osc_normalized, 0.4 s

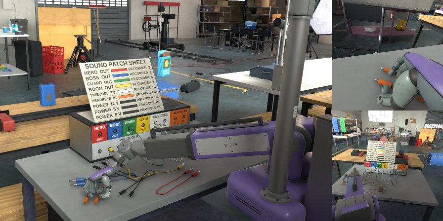R 529 506 12, -42 27 -87, 54 84 0, 8, tips 17 28 104, 18 67 105, 6 36 87, -8 32 78, -18 32 70. Base. Camera -677 968 751, 81 -52 -28, -53 -85 4

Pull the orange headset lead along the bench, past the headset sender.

[-0.015, -0.006, -0.048, 0.000, 0.000, 0.000, 0.81, 0.000, 0.000, 0.000, 0.000, 0.000, 0.000, 0.000, 0.000, 0.000, 0.000, 0.000, 0.000, 0.000, 0.000, 0.000, 0.000, 0.000, 0.000]
